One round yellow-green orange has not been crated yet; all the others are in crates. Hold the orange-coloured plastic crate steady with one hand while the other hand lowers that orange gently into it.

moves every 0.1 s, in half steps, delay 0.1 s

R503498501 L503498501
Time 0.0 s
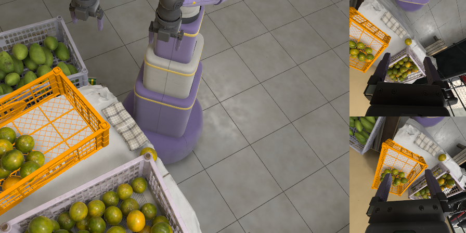C560 R463725450500600500597500475068e458666505 L520718432500600500597500476068e567680462

R516496485498496501500 L510496494499506498500
R536492460496490500500 L523494480496518498500
R557488440493484500500 L537490469496526498500
R571486429490480499500 L545488462495532496500
R576484425487478499500 L543486460492536495500
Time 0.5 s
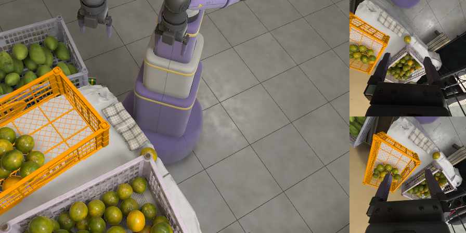C560 R472723440500600496599499484068e461669499 L525717426502600498592497461068e570680459

R575484424487478499500 L541486460492536495500
R574484422487478499500 L541486460494536494500
R575484421488478500500 L542484459494536494500
R574484422488478500500 L545486459494536494500
R572482423487478499500 L545488459494536494500
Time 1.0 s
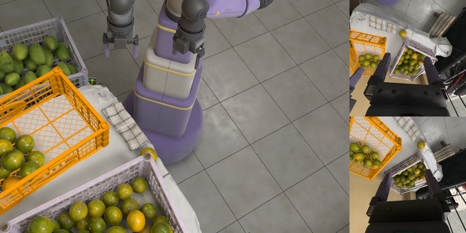C560 R494719416503599485600498508068e474675476 L538713413505599490571489430068e583676448

R573480425487480499500 L545488459492536495500
R575482424487480499500 L543486460492536495500
R568484433489480498500 L542486459494536494500
R555488446490482499500 L540486458494534494500
R536492467493488500500 L540484458492534495500
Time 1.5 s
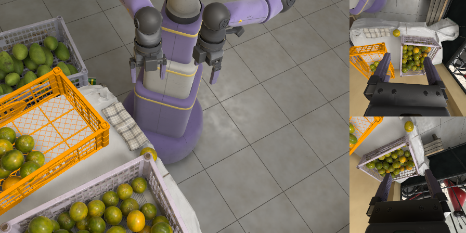C560 R512715397507597477596500526068e486672459 L550709401504598482542482411068e593671442

R514496489 L541484460492536495500
L541484460494536494500
L539486461494536494500
L537486465493532497500
L532488472495526496500
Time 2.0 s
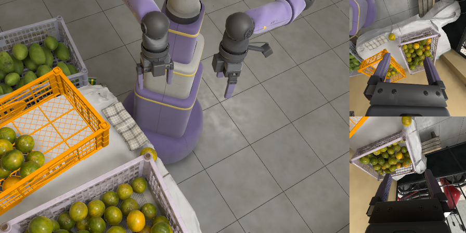C560 R514715395507597475596500528068e487671458 L561706390501597476510476403068e603663439

L520490483496518498500
hold
hold
hold
hold
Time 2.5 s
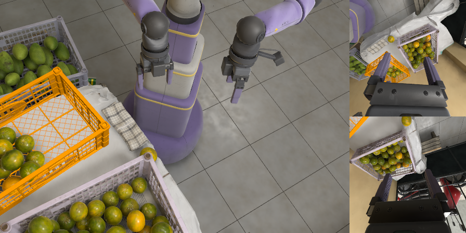C560 R514715395508597475596500528068e487671458 L564705387500597474501474403068e605661438

hold
R499498506 L499498506
L497498507
hold
R498498504
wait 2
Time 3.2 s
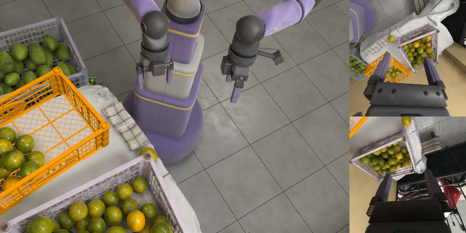C560 R514715395508597475596500528068e487671458 L563705388500597474502474403068e605662438

R501500502 L500502504
R503506501e506508494 L500508504e498508497
R502514499e506518494 L500514504e498518494
R498522501e504524495 L499520503e498524494
R498528504e502530496 L498528504e497530495
R498536504e502536496 L498536504e497536495
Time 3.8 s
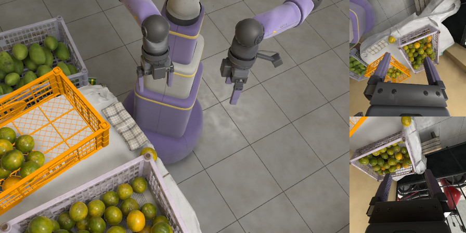C560 R515719395508597476596500528068e488677458 L564709388500597474502474403068e606667438

R498542504e502540496 L499542503e497540495
R499548503e505542497 L499546503e495542496
R499550503e505542497 L498550504e495544496
R499544503e502542496 L498544504e495542496
R499540503e502540496 L499540503e497542495
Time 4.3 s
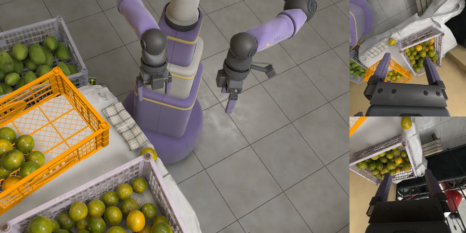C560 R515732395507597476596500528068e488689458 L563722388500597474502474403068e606678438

R498538504e502540496 L499538503e497540495
R498538504e502540496 L499538503e497540495
R499536503e501540494 L499536503e497540495
R499538503e501540494 L498538504e497540495
R498538504e501540494 L498538504e497540495
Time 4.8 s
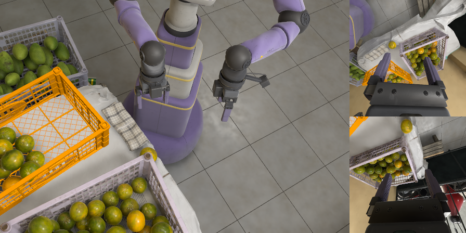C560 R515743395508597475596500528068e488701458 L564733388500597474502474403068e606689438

R498540504e502540496 L499538503e497540495
R499540503e501540494 L499538503e497540495
R499536503e501540494 L499538503e498540494
R499538503e501540494 L499540503e497542495
R499540503e501540494 L499538503e497542495
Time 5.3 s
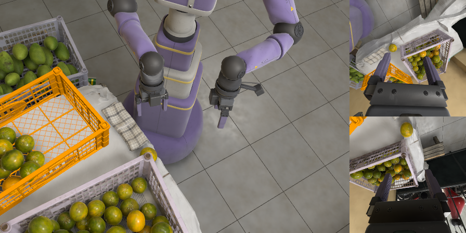C560 R515754395508597476596500528068e488712458 L564745388500597474502474403068e607700437

R497540502e501540494 L499538503e498540494
R497538502e501540494 L499538503e497540492
R499536503e501540494 L499536503e496540493
R499540503e502540496 L499538503e497542495
R499540503e502540496 L499540503e496542493
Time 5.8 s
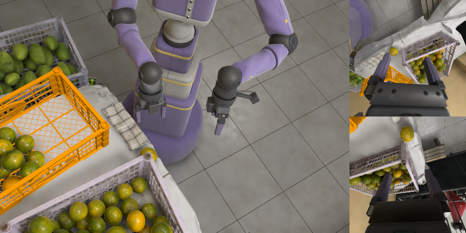C560 R515766395507597476596500528068e488724458 L564756388500597474502474403068e607711437

R499536503e500540496 L499538503e497540492
R499538503e500540496 L497538502e497540492
R499538503e501540494 L497538502e496542493
R498540504e501542494 L499538503e497542495
R498536504e500542496 L500536504e498540494
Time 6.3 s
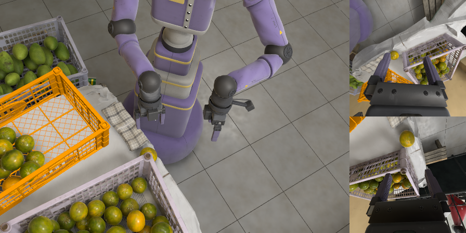C560 R515777395508597475596500528068e488736458 L563767388500597474502474403068e607723436

R499536503e501542494 L499536503e498540494
R498540501e501542494 L499540503e497542492
R498540501e501542494 L499540503e497542492
R498538501e501542494 L499540503e498542494
R499538503e501542494 L499538503e498542494
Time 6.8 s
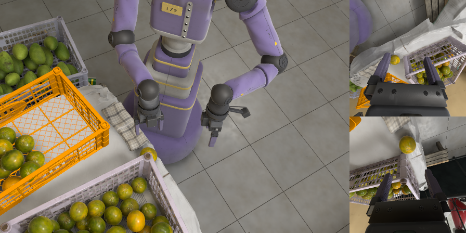C560 R515788395507597476596500528068e488748458 L563778388500597474502474403068e608734435

R499540503e500542496 L499538503e497542492
R499540503e500542496 L498540501e497542492
R499540503e501542494 L498540501e497542492
R498538501e501542494 L501536502e498540494
R498530501e501542494 L501530502e500538493
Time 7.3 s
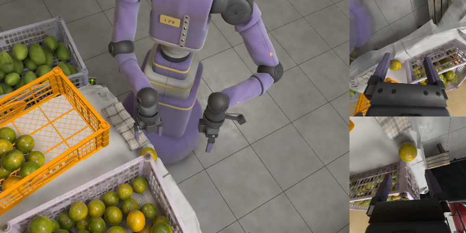C560 R515799395508597476596500528068e488760458 L563789388500597474502474403068e609745434

R499524503e501540494 L499524503e501536490
R499518503e501528494 L499516503e499526491
R498510501e502512496 L498510501e497514495
Le495504496
hold
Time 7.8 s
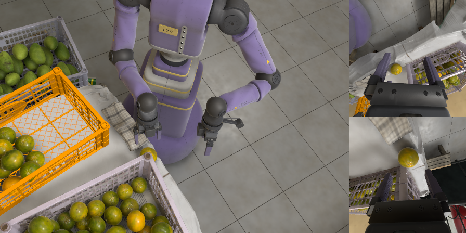C560 R515804395507597475596500528068e488767457 L563794388500597474502474403068e609750433

R499500503
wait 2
R499498503 L499498503
Re500506496 L499496503e498506494
Re498514494 Le499512491
R498498501e499520491 Le499518491
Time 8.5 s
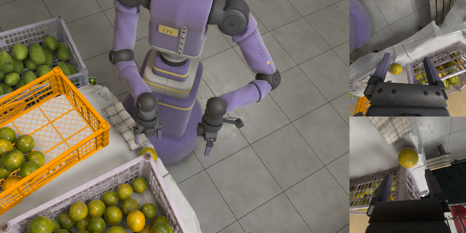C560 R515804395508597475596500528068e487769457 L564794388500597474502474403068e610751433

Re500526488 Le500522488
Re499532487 Le500526486
Re499534484 Le499528484
Re501536483 Le499530484
Re500536481 Le498532482
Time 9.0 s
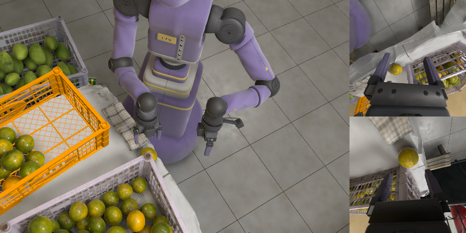C560 R515804395508597475596500528068e487775455 L563794388500597474502474403068e611756430

Re501536480 Le497532481
Re503532482 Le497530481
Re503528482 Le496526483
Re502524485 Le495524484
R499502503e503520486 L499502503e496520486
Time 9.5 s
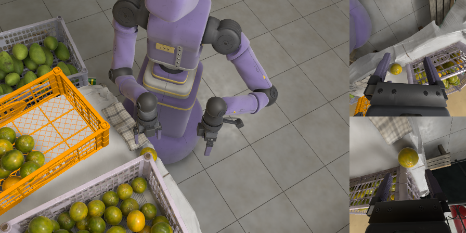C560 R515804395508597475596500528068e488786450 L563794388500597474502474403068e611765426

Re501512490 Le496514490
hold
hold
hold
hold
R500504500
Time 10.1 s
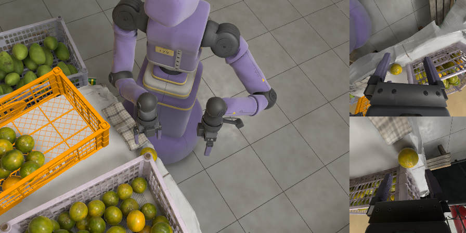C560 R515804395507597475596500528068e488788449 L563795388500597474502474403068e611767425

R503530493
R506556487
R506562484
R509558485
R506548487499500498500
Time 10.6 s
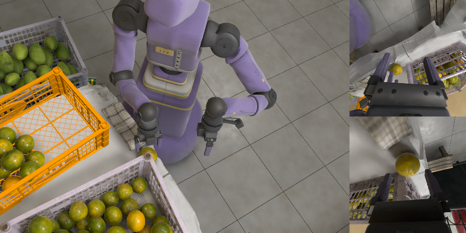C560 R517817391507597476596500528068e489789451 L563795388500597474502474403068e611767425

R501538490
R498532494 L498498501
R502530496
R502518499
hold
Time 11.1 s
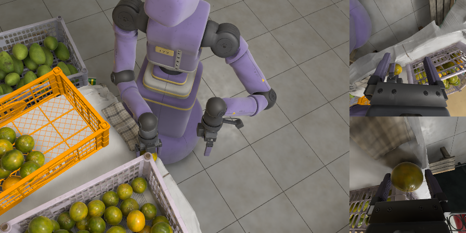C560 R517826389508597476596499528068e489789451 L563795388500597474502474403068e611767425

hold
hold
R498498501500500500495
hold
R499498503500500500495
R499500503500500500495
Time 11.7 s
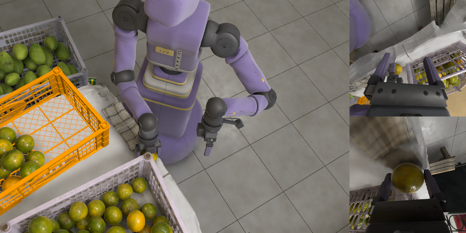C560 R517826389508597476596499528064e489789451 L563795388500597474502474403068e611767425

hold
hold
R499498503500500500495
R499498503500500500495
R498498501500500500504
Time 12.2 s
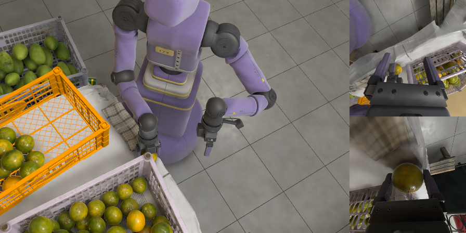C560 R517826389508597476596499528061e489789451 L563795388500597474502474403068e611767425

hold
hold
hold
R496472509
R494442516500498500500
R490420521500492500500
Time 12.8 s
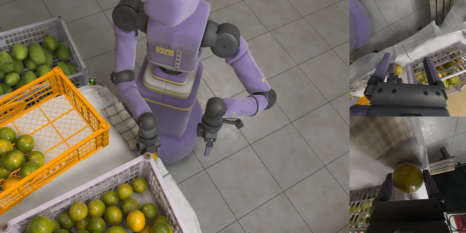C560 R517824390508597476596499528060e489789451 L563795388500597474502474403068e611767425

R486408526501488502500 L495498503499502498500
R478404528502480503500e464480466 L471494511499508498500e484500479
R470402531505474504500e411448443 L444488519498516501500e472496463
R459408533505472504500e381420441 L421484525498522501500e454494451
R448418538508472505500e389412460 L407484529498526501500e438492444
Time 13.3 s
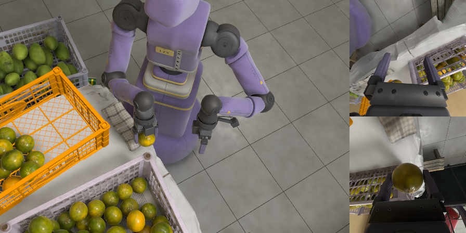C560 R511797397509597478590501544060e471779441 L555793391498596473494473404068e605766418

R434430538508472505500e400416488 L405482530497526502500e432484442
R420444535507472503500e403422515 L406480527497528502500e428474444
R410464534507474503500e404426543 L401478528498528501500e418466446
R403482534505478504500e411428564 L397478528498528501500e412460452
R405490533504480502500e427438575 L397482528498530504500e413454461
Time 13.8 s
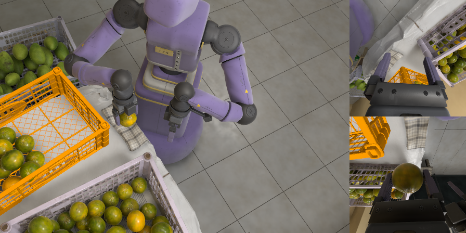C560 R493783405510598485577501564060e450762444 L531789397492596472472471408068e588761405

R408492530504480502500e448454574 L398486530498530504500e414448470
R408496528502480503500 L400490529499528503500e411456483
R408498528503480505500 L399494527498528501500e409476499
R402498529503482505500 L397498528498528504500e409490510
R398498530503482505500 L400502529498528504500
